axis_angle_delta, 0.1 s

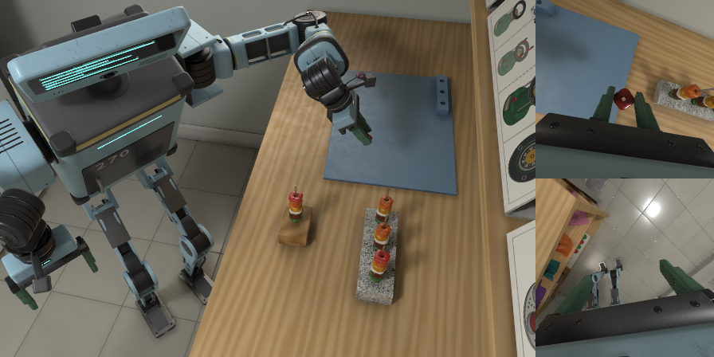R 431 -291 243, 0 0 -100, 0 -100 0, 110. L 486 471 182, 40 40 -82, 70 -71 0, 33. Base. Camera 1048 -246 1055, -53 38 -76, 62 78 -4

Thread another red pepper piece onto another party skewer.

right position: 0.0 0.0 0.0; rotation: 0.96 0.27 0.01 0.1
left position: 4.5 -3.2 0.9; rotation: 0.04 -0.09 -1.00 5.0; gripper: 2.4
base: 0.0 0.0 0.0
